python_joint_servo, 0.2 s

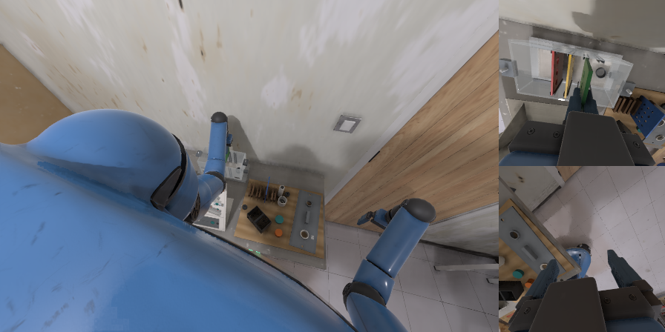R joints 4 20 92 0 -112 -4, 547 -251 216, 0 0 -100, 0 -100 0, 94. L joints 38 28 76 0 -104 -13, 490 537 200, 0 0 -100, 42 -91 0, 9. Torso joints 840. Base. Head 38 55. Camera 87 45 936, 45 35 -82, 62 -79 0
right.servo_j([0.076, 0.351, 1.598, 0.000, -1.949, -0.076])
right.gripper.move(0.094)
left.servo_j([0.664, 0.492, 1.324, -0.002, -1.818, -0.228])
left.gripper.move(0.009)
torso.move(0.840)
base.move(0.000, 0.000, 0.000)
head.move(0.663, 0.960)

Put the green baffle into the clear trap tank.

left.servo_j([0.664, 0.490, 1.312, -0.002, -1.803, -0.228])
left.gripper.move(0.000)
